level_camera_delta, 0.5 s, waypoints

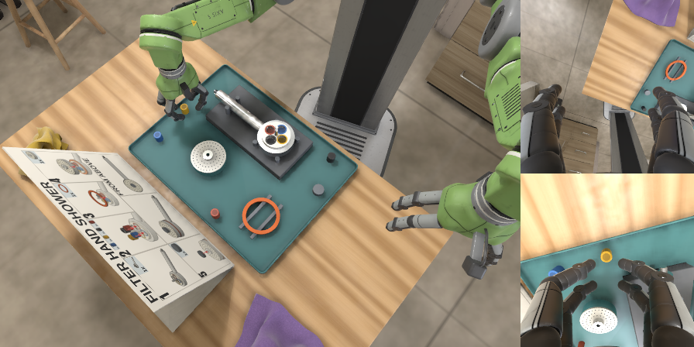R -197 830 529, 0 100 0, 82 0 57, 32, tips 18 -24 147, 18 24 147, -18 24 146, -18 -24 147. L 279 593 144, 0 100 0, -93 0 37, 126, tips 18 74 147, 18 -74 147, -18 -74 147, -18 74 147. Base. Camera 887, -1 92 38, 100 1 0

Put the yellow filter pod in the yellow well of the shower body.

R502508501500488500499t500500500i500499500m500500500r500500500 L500500500500500500500 B500500500
